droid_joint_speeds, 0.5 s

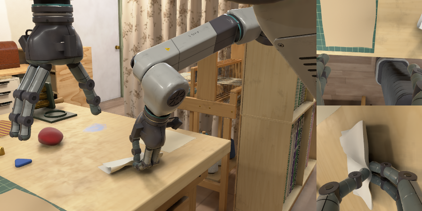R joints 135 -9 -119 73 -80 71 96, 610 120 900, 46 -16 -88, -83 29 -48, 0, tips 0 -8 143, 12 7 145, -12 7 145. L joints -2 135 20 88 -48 88 -77, 561 374 1085, 0 0 -100, 0 -100 0, 126, tips 0 75 145, 12 -74 147, -12 -74 147. Torso joints 142. Camera 138 687 1238, 57 -78 -26, -81 -59 0

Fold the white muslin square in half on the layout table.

[0.00, 0.00, 0.00, 0.00, 0.00, 0.00, 0.00, 0.83, 0.000, -0.010, 0.002, 0.000, 0.014, 0.002, 0.000, 0.013, 0.001, 0.00, 0.00, 0.00, 0.00, 0.00, 0.00, 0.00, 0.00, 0.000, 0.000, 0.000, 0.000, 0.000, 0.000, 0.000, 0.000, 0.000, 0.000]
